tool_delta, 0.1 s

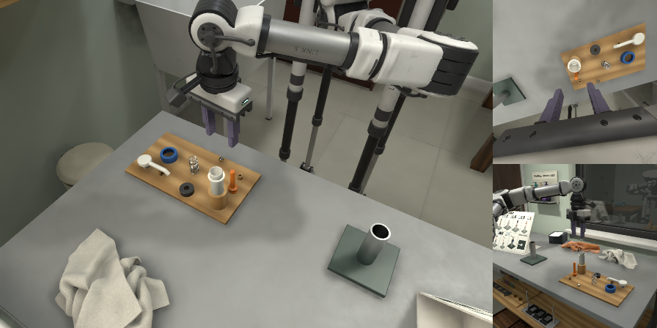R -43 459 486, 1 100 1, -81 0 59, 46. Base. Camera 678, 1 75 66, 100 -1 0

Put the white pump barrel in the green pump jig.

R518502532500501500500 B500500500
